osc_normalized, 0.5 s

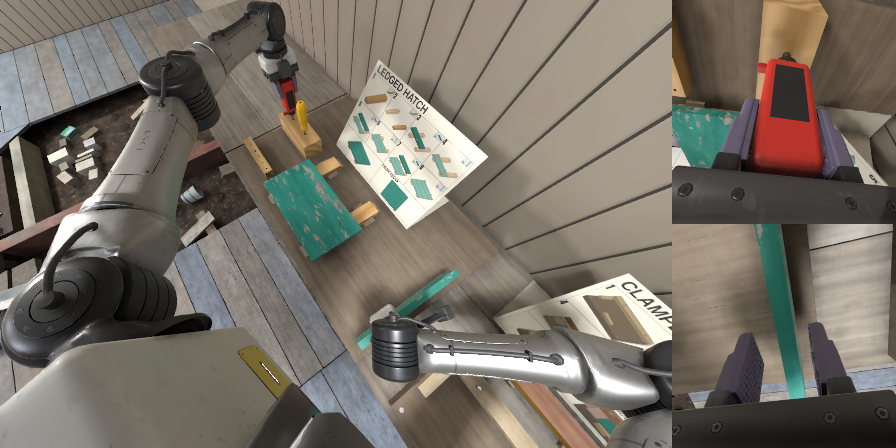R 279 -75 151, 29 -8 -96, -26 -96 0, 42. L 603 598 212, -1 -14 -99, 96 -26 3, 42. Base. Head 41 68. Camera 203 38 713, 28 25 -93, 66 -75 0

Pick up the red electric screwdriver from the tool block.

[0.000, 0.000, 0.000, 0.000, 0.000, 0.000, 0.11, 0.000, 0.000, 0.000, 0.000, 0.000, 0.000, 0.34, 0.000, 0.000, 0.000, 0.000, 0.000]
